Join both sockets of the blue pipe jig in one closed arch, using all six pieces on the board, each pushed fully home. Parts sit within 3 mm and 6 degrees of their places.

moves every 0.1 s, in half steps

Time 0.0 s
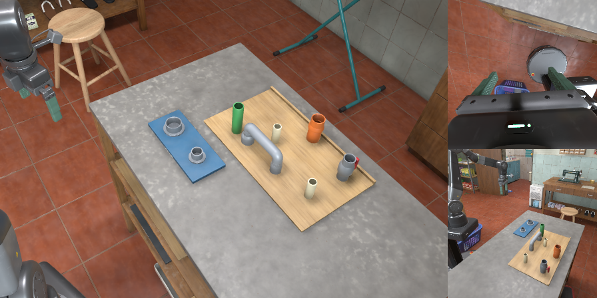C550 R397678431500600500578500438110e402581347

R501498499
B505501500
B518502500
B533504500
B545506500
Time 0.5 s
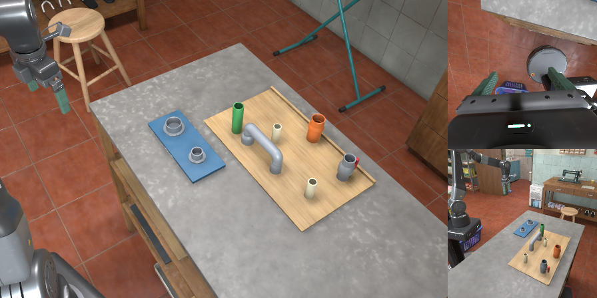C550 R402678439500600500578500438110e406581353

B549507499
B545506499
B535504500
R499498493 B520502500
hold
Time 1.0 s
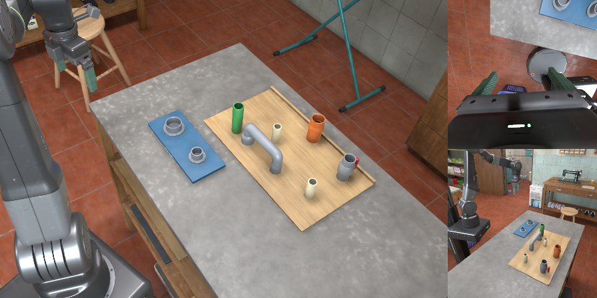C550 R413679456500600500578500438110e417581371

hold
hold
hold
hold
hold
hold
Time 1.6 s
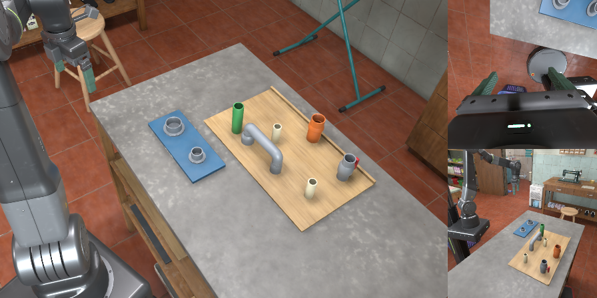C550 R412678455500600500578500438110e417581371

R518500499
R540502499
R564504498
R584506499500500500460
R598506499500500500460
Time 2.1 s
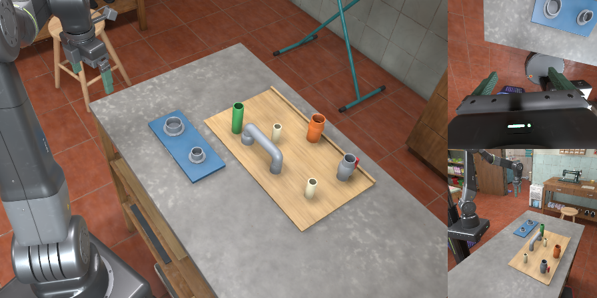C550 R425679455500600500578500438110e420581372

R603508499500500500460
R606508500501500499460
R608510501
R609510500
R610512501
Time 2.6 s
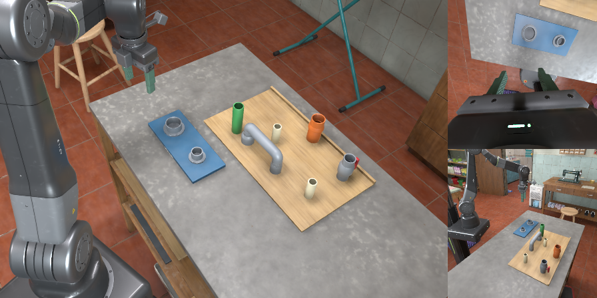C550 R455682456499600500578501438066e428583377

R610512504
R610512504
R610510501
R610508501
R609510500
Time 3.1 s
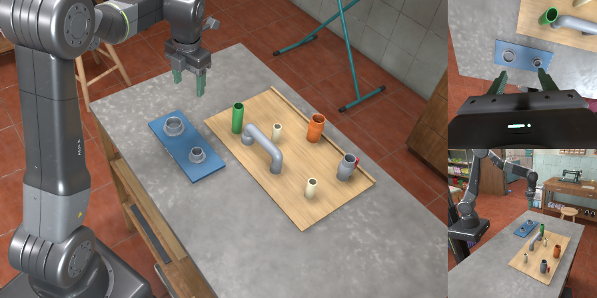C550 R486685457499600500578501438066e441588387

R609512500
R606512500
R603510500
R603510500
R605512501
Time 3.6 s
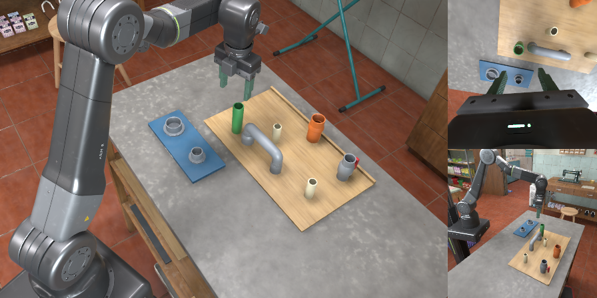C550 R516689458500600500578500438066e457596395

R605514501
R603514499
R603514499
R606516500
R605520501
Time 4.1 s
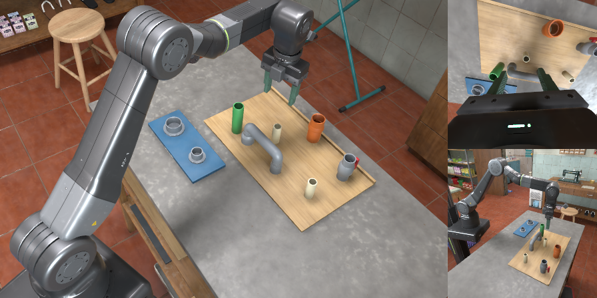C550 R545693459500600500578500438066e475611403

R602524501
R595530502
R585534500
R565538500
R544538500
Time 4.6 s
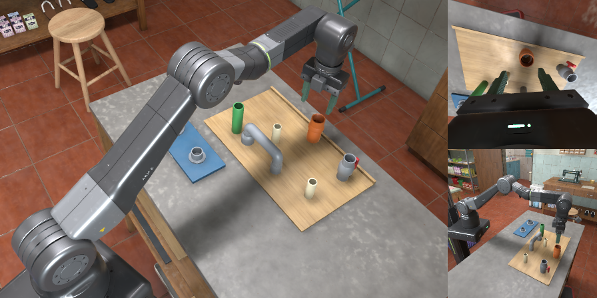C550 R570702459500600500578500438066e493634409

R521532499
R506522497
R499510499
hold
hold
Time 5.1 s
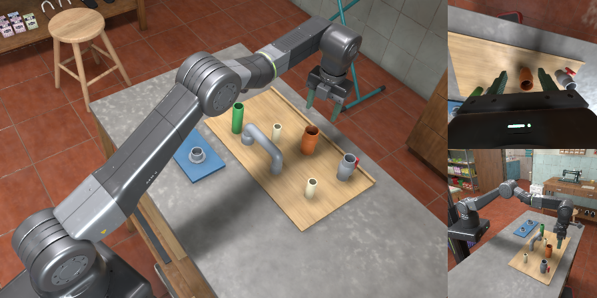C550 R574708459500600500578500438066e496638409

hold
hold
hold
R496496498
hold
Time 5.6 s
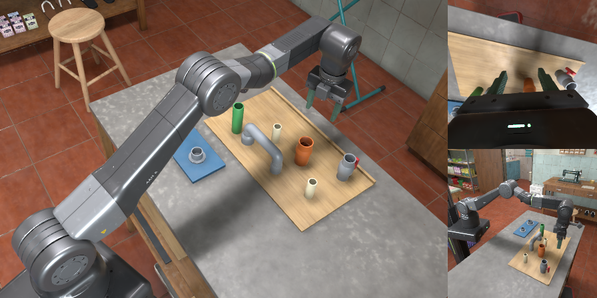C550 R573708459500600500578500438066e496638409

hold
hold
R495484494
R491470487
R483472472
R473484457
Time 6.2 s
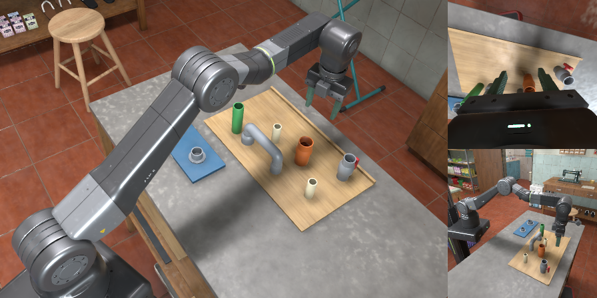C550 R572704456500600500578500438066e494632407

R467500441
R461512432
R464516438
R471512448
R479508462
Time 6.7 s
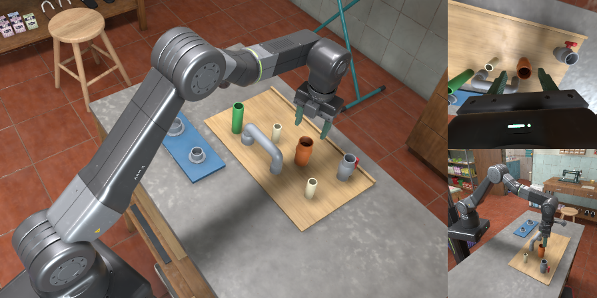C550 R563706441500600501578500438066e487616397

R487504477
R493502490
R496500496
hold
hold
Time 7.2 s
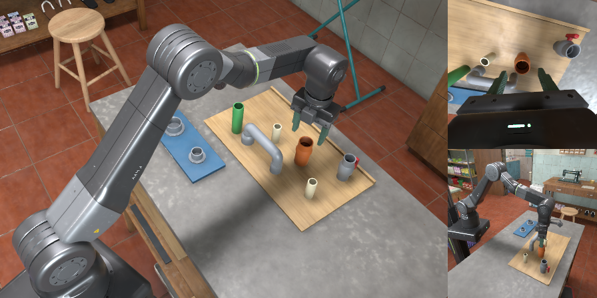C550 R561707437500600500578500438066e486613395

R499512501
R499526501
R499536501
R499538501
R500536500
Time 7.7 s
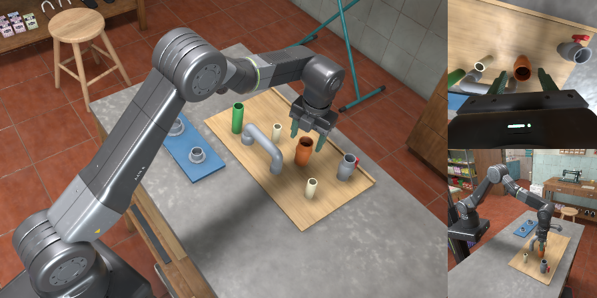C550 R561715437500600500578500438066e488616397

R500530500
R499518499
R497508500
R497502500
hold
R499498499500500500460
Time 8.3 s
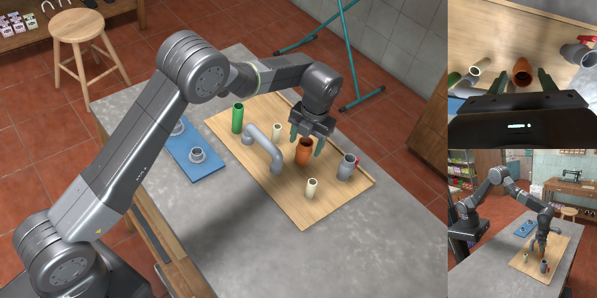C550 R562720438500600500578500438066e489618398

R499498499500500500460
R499498499500500500460
R499498499500500500460
R499498499500500500460
R497500500
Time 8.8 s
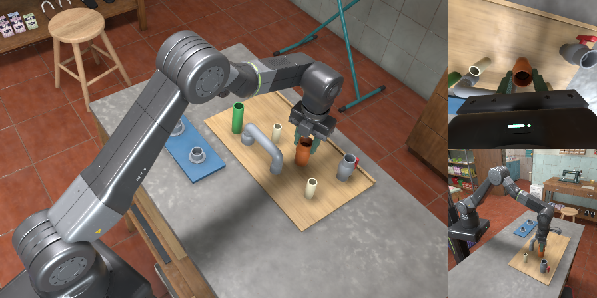C550 R562720437500600500578500438040e489619398

R497498500
R497482500
R496462498
R493440501500498500500
R486424502500496500500
R471414507500494500500
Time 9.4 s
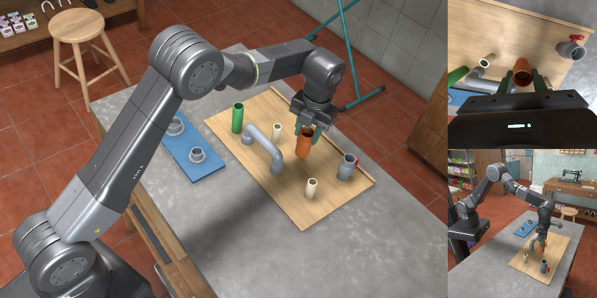C550 R560708438500600500579500439040e486613396

R454412512500490500500
R436424519500488500500
R424440521500488500500
R414458525500488500500
R406474528499486501500
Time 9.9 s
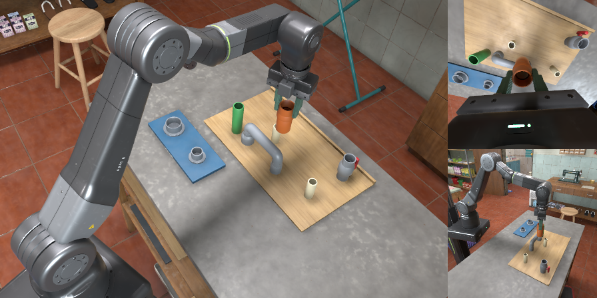C550 R542690443500600500585500448039e471601392

R398486529499486501500
R397496527500488500500
R400502528500488500500
R404504529500486500500
R404510529501486501500
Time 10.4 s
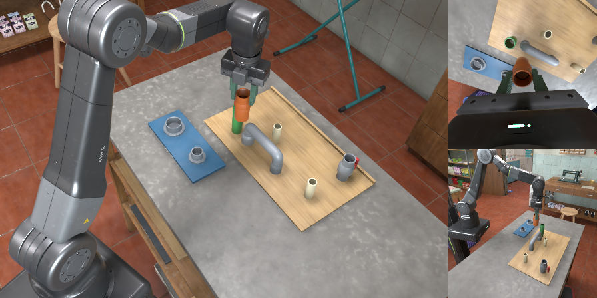C550 R517689450500600500591499458039e455593391

R401514526501488501500
R400516525500488500500
R400518528500488500500
R403518528501486501500
R406518525501486501500
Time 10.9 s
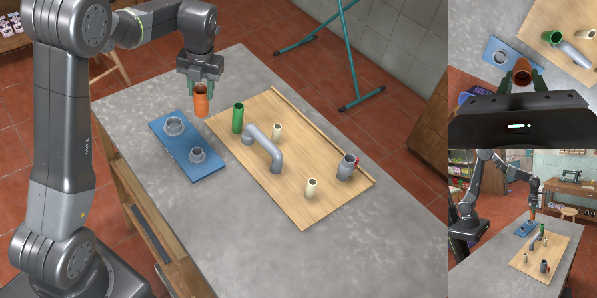C550 R487694459500600500596500471039e443590391

R413522524500490500500
R424528521500494500500
R446532515500496503500
R466532507
R483526502
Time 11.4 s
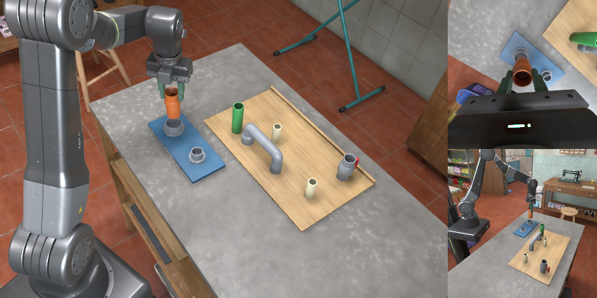C550 R469702464500600499597500477039e436591396

R494520500
hold
R500502497
hold
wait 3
R502498496
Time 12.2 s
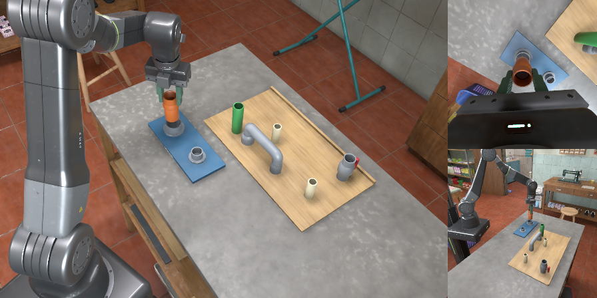C550 R469705465500600500597500477039e436592397

hold
hold
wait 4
R501508499
R501518501
R500520500
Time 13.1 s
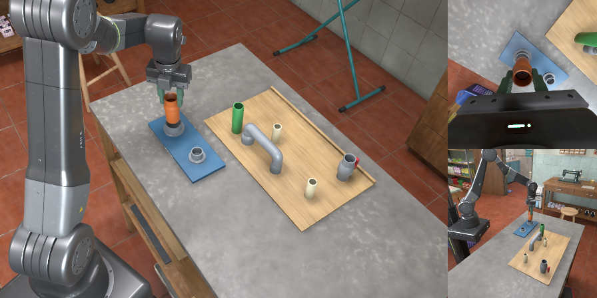C550 R469707465499600500597500477039e437593398

R500514497
R500510497501500499500
R501510499
R500510497
R501510499
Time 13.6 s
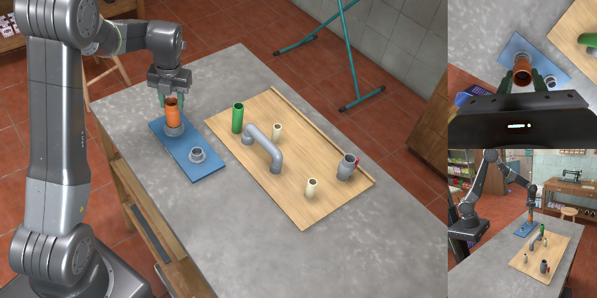C550 R469711465500600500597500477039e437594400

R501512499
R500514497
R500508497
hold
hold
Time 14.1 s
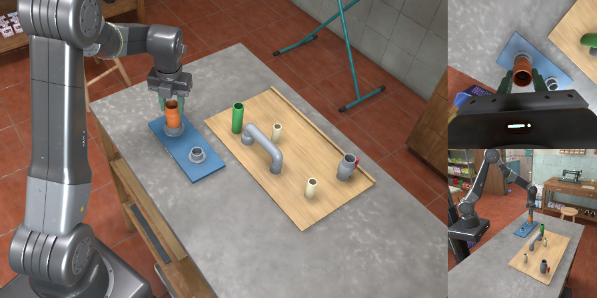C550 R469714465500600500597500477039e438595402

R500506497
R502512496
R502514496
R502512496
R502508496
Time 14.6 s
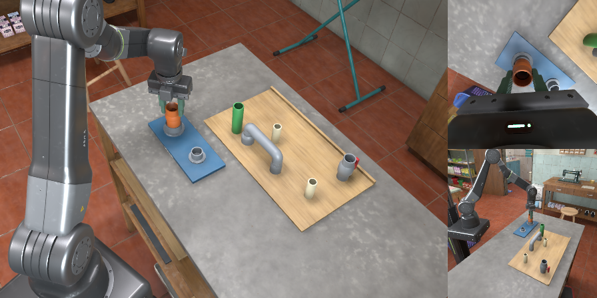C550 R469717465500600501597500477039e438596403

R500510497499500499526
hold
hold
hold
R500494497
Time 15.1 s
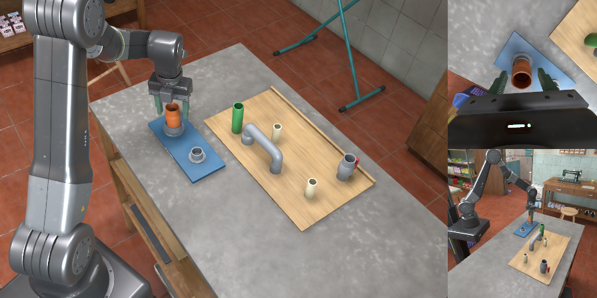C550 R470718465500600500597500477065e438597404

R500478497
R500460497
R510450496500498500500
R526448498500494500489
R552450500500482500500
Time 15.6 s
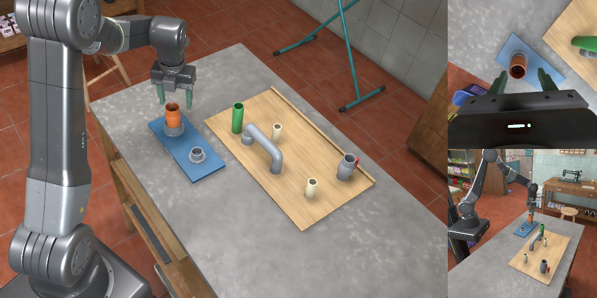C550 R474707465500600500598500481065e438594399

R574456500500470500500
R586464499500464500500
R592470499500462500500
R595474499500462500500
R593478498500462500500
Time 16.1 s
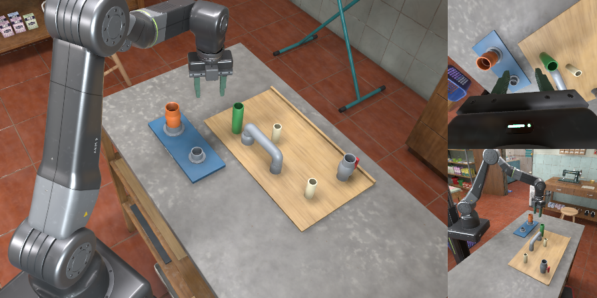C550 R499698465499600500599501516054e449596399

R586488496500464500500
R579498497501468499500
R561514498501478499500
R541524500500490497500
R520524501500496497500
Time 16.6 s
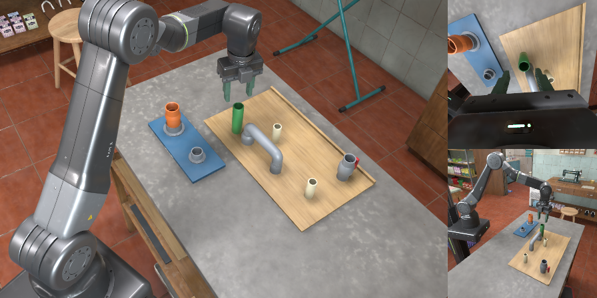C550 R516701465500600500593500537054e459602403

R504520499
R499510499500500500500
hold
hold
hold
R500516497
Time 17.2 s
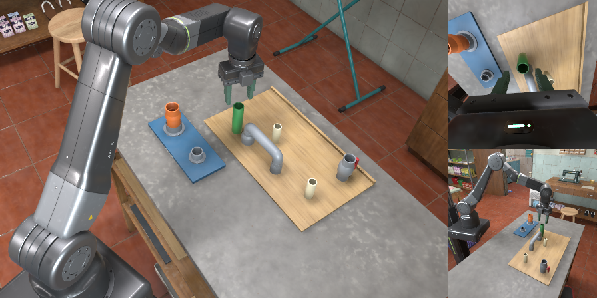C550 R516703465500600500593500537054e460603404

R501532499
R503542500
R501546499
R500542500
R499532499
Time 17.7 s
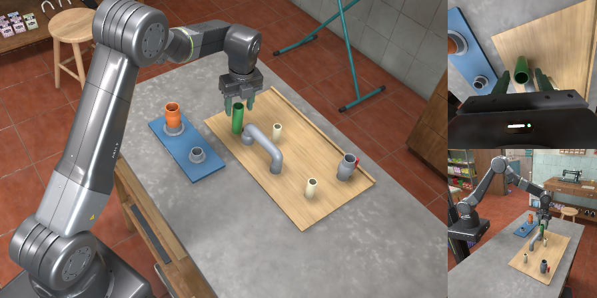C550 R517715466500600500593500537054e463608408

R499520499
R500512497
hold
R499500499
R499498499500500500460
R499498499500500500460
R499498499500500500460
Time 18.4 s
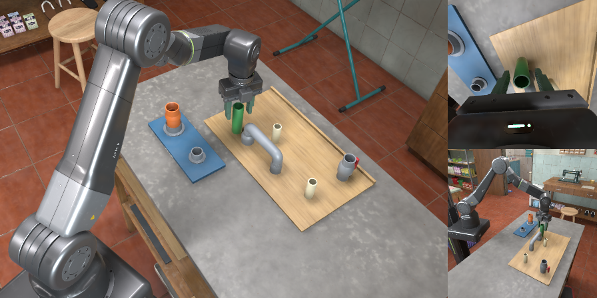C550 R517718466500600500593500537054e463609409

hold
hold
R499498499500500500466
R499496499
R500480500
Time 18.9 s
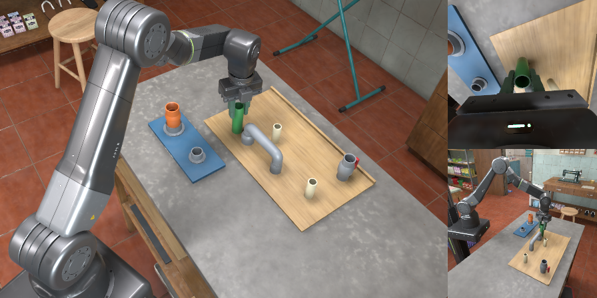C550 R516718466500600499593500537031e463609409

R496460498
R477444496
R455434496
R434428496
R419428496
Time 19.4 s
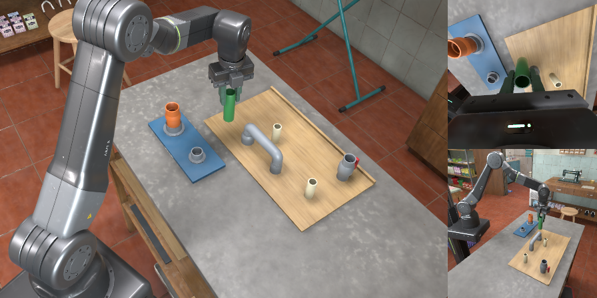C550 R507702465500600500593500537031e455600402

R411434495
R405440495
R404442497
R408446498
R418458497
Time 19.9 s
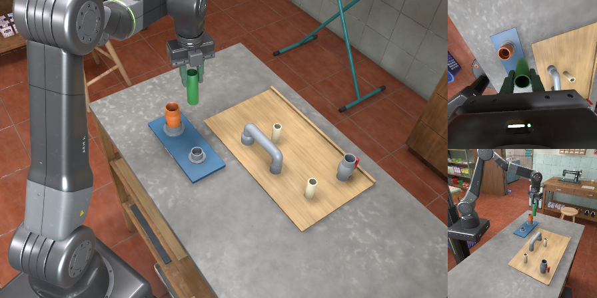C550 R482686465500600500593500537031e440590391

R429474497
R449494498
R469510499
R485520498
R496522498
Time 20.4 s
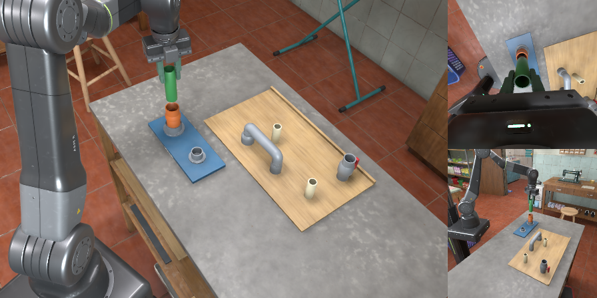C550 R470685465500600499593500537031e435588389

R501512499
R500502497
hold
hold
hold
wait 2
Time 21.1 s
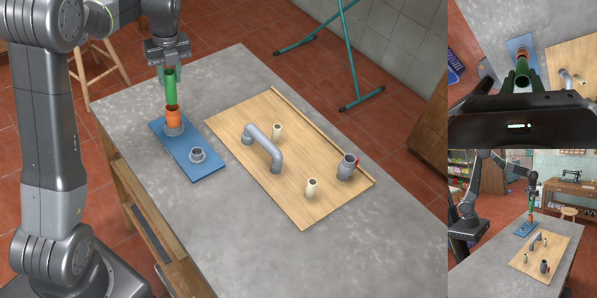C550 R470687465500600499593500537031e435588389

R500508500
R500518500
R500518497
R500514497
R500510497
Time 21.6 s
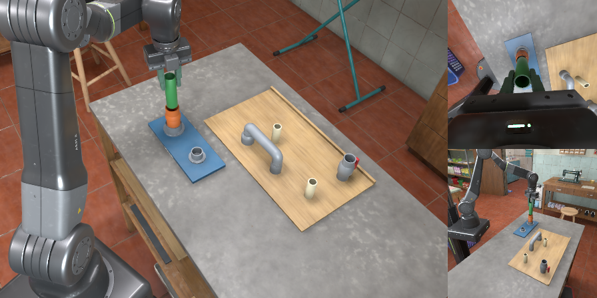C550 R470691465500600499593500537031e435589391

R500510497
R499510499
R499510499
R499510499
R500512497
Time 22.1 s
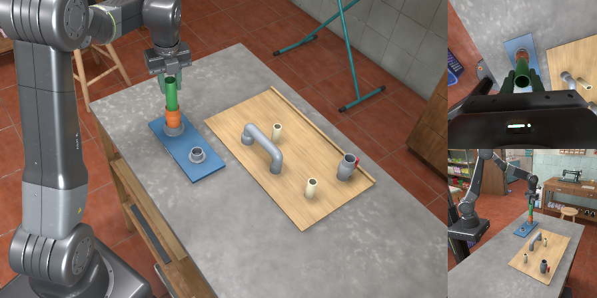C550 R469695465500600499593500537031e436590393

hold
hold
hold
R500506497
R500514497
R499514499
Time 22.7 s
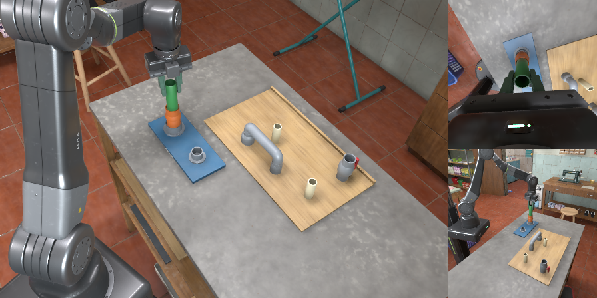C550 R470697465500600499593500537031e436590394

R497512497
R499510496
R500508497500500500524
R500508497500500500500
hold
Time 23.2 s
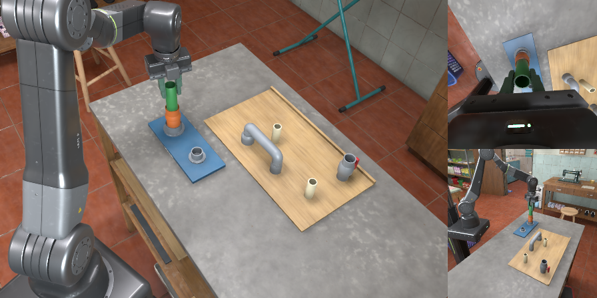C550 R469698465500600500593500537031e436591394

hold
hold
hold
R500494497
R500480497
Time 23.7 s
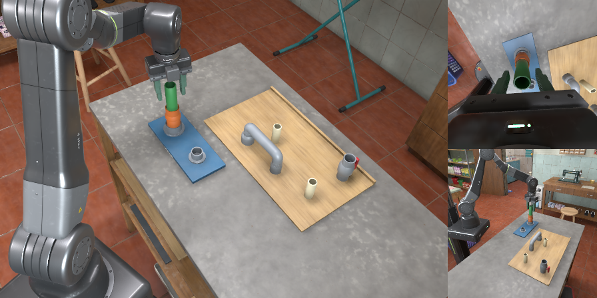C550 R470699465500600499593500537055e436591395

R501462499
R507444496
R517436495500496500493
R536444491500488500500
R557462491500482500500
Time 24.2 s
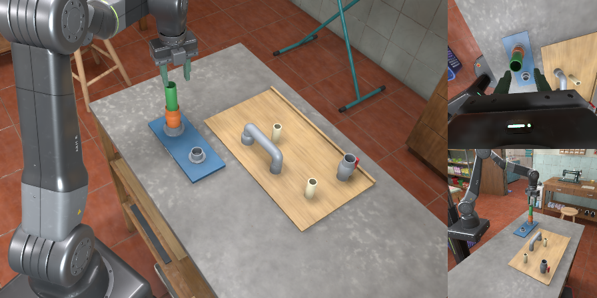C550 R476685464500600500590500543048e436588389

R578482490500472500500
R594502489500466500500
R598516488500464500500
R597522487500462500500
R595528485501462499500
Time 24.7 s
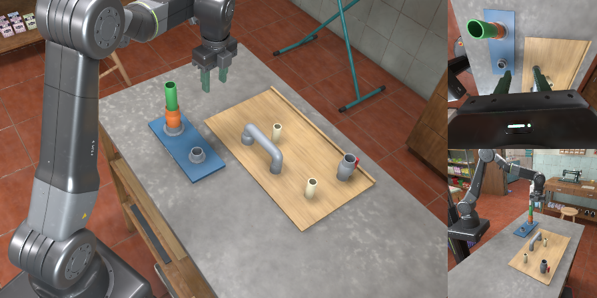C550 R502688461499600500571501570048e448593393

R595532482501464499500
R595534482500464500500
R595538485500462500500
R593540485500462497500
R588542486500464497500
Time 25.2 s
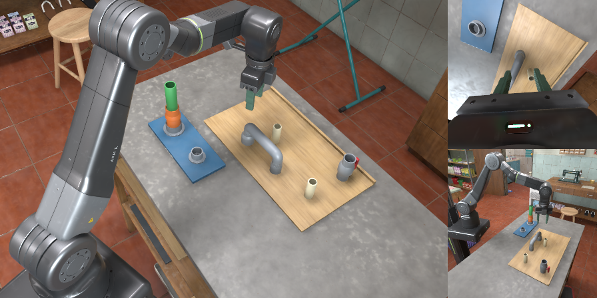C550 R528698457500600499542501591048e464602400

R584544487501466499500
R577548489501470499500
R560546491501480499500
R538542494500490500500
R517532498
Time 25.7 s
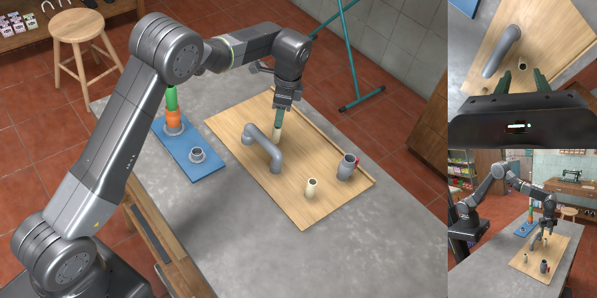C550 R545710455499600500523500597048e478614404

R504522499
R499510499
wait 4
R497498500
hold
R497498500
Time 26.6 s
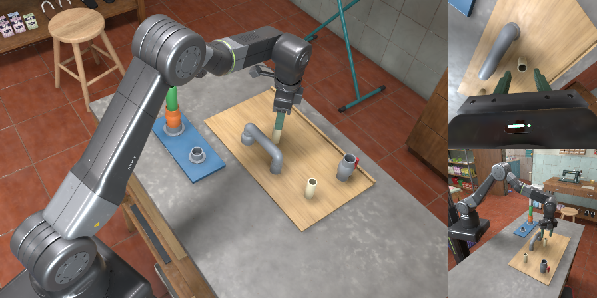C550 R545713456499600500523500597048e478615405

hold
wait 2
R499512499
R496528498
R496540498
R497546497
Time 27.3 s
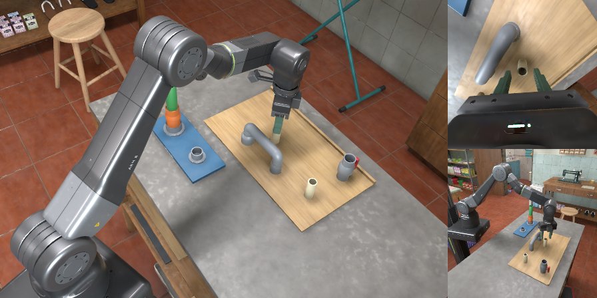C550 R545719456499600500523500597048e479617406

R499542499
R500532497
R499520496
R499510499
hold
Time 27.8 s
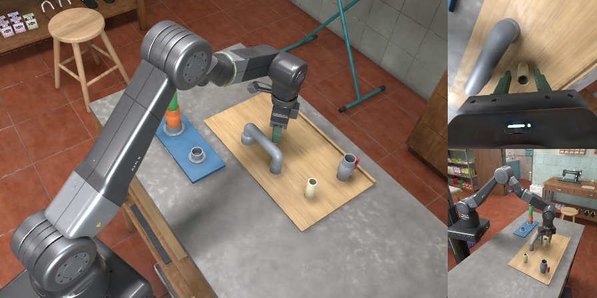C550 R545727455499600500523500597048e481620408

hold
R499498499501500499460
R499498499501500499460
R499498499500500500460
R499498499500500500460
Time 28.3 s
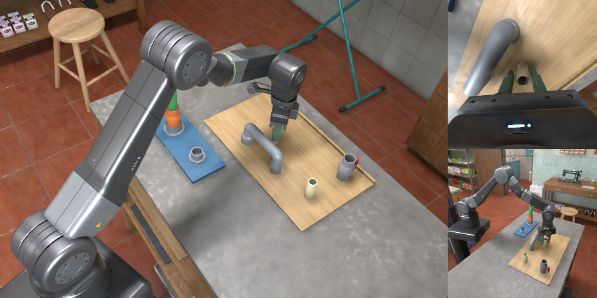C550 R545727455500600500523500597025e481620408

R499500499500500500475
hold
R499496499
R499482499
R499464499
R494438497
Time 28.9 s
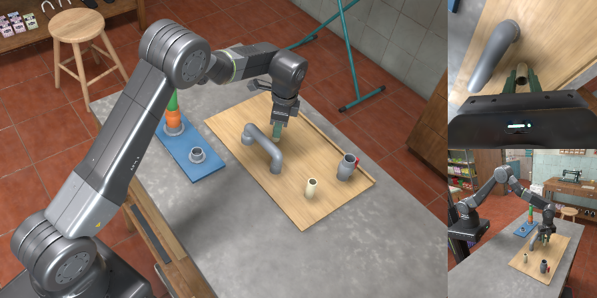C550 R545723455500600500523500597024e480619407

R490418495500502500500
R480406494
R466408490500504500500
R448422485
R433442481499502501500
